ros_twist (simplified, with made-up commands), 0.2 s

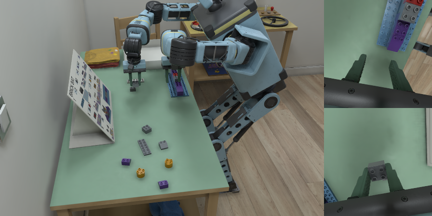R 537 53 75, 1 0 -100, 100 1 1, 31. L 350 107 112, 1 -1 -100, -100 -3 -1, 49. Base. Camera 559 1457 893, -9 -81 -57, -99 12 -1

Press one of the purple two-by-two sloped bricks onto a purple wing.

right_twist: {linear: {x: -0.214, y: -0.112, z: 0.048}, angular: {x: 0.00, y: 0.00, z: 0.00}}
right_gripper: {position: 0.000}
left_twist: {linear: {x: 0.072, y: 0.237, z: -0.031}, angular: {x: 0.02, y: 0.01, z: 0.08}}
left_gripper: {position: 0.049}
cmd_vel: {linear: {x: 0.000, y: 0.000}, angular: {z: 0.00}}
